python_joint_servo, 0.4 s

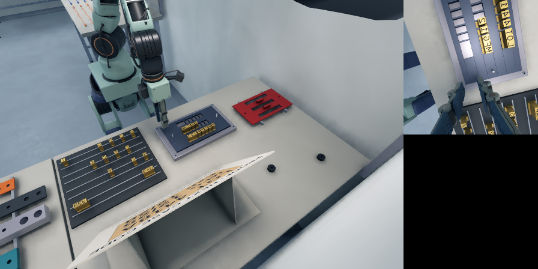R joints -52 14 -51 126 15 45 81, 391 34 73, 1 0 -100, 100 0 1, 29. Torso joints 312. Base. Camera 920 -140 618, -54 36 -76, 54 84 1
arm.servo_j([-0.902, 0.242, -0.891, 2.206, 0.268, 0.793, 1.407])
arm.gripper.move(0.029)
torso.move(0.312)
base.move(0.000, 0.000, 0.000)

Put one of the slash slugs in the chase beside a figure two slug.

arm.servo_j([-0.777, 0.147, -0.974, 2.313, 0.173, 0.749, 1.252])
